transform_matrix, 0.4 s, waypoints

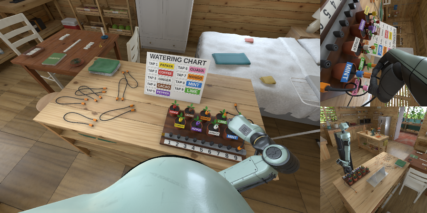R 514 -290 976, 68 -37 -63, 52 85 5, 0, tips 22 42 129, 25 64 131, 8 53 77, -13 50 70. Base. Camera 102 18 1548, 59 15 -79, 25 -97 0
matrix: -0.525 0.517 0.676 0.514 0.360 0.855 -0.374 -0.290 -0.771 0.047 -0.635 0.976; gripper: 0.000; thumb: 0.022 0.042 0.129; index: 0.025 0.064 0.131; middle: 0.008 0.053 0.077; ring: -0.013 0.050 0.070
base: 0.000 0.000 0.000

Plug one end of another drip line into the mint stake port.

matrix: -0.531 0.517 0.671 0.511 0.358 0.855 -0.375 -0.289 -0.768 0.041 -0.639 0.971; thumb: 0.023 0.049 0.127; index: 0.026 0.058 0.128; middle: 0.008 0.054 0.076; ring: -0.014 0.051 0.068
